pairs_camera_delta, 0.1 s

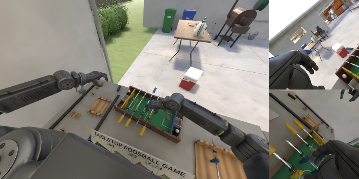R 109 147 595, 0 65 76, -88 -36 31, 30, tips 12 18 105, 20 61 106, 5 61 105, -9 34 54, -18 33 48. L -194 -44 561, 27 38 88, -61 78 -15, 35, tips 13 -16 104, 20 -63 106, 5 -63 105, -8 -33 56, -18 -33 50. Base. Camera 681, 0 -66 -75

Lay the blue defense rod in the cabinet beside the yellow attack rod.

R: position x=+0 y=-4 z=-5 rotation rx=-0.6 ry=-0.1 rz=+0.1 thumb thumb_x=+0 thumb_y=+0 thumb_z=+0 index index_x=+0 index_y=+0 index_z=+0 middle middle_x=+0 middle_y=+0 middle_z=+0 ring ring_x=+0 ring_y=+0 ring_z=+1 little little_x=+0 little_y=+0 little_z=+1 | L: position x=+0 y=+0 z=+0 rotation rx=+0.1 ry=-0.1 rz=+0.0 grip=-1 thumb thumb_x=+0 thumb_y=-1 thumb_z=+0 index index_x=+0 index_y=+0 index_z=+0 little little_x=+0 little_y=+0 little_z=+0 | base forward=+0 left=+0 turn_left=+0.0
